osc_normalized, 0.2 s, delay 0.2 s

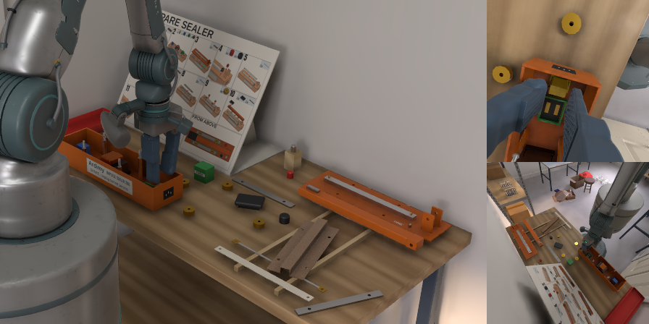R 410 192 70, 0 0 -100, -99 -14 0, 25. Base. Camera -418 -1043 895, 58 67 -47, 77 -64 4

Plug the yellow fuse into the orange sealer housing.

[0.003, -0.003, -0.060, 0.000, 0.000, 0.000, 0.45, 0.000, 0.000, 0.000]
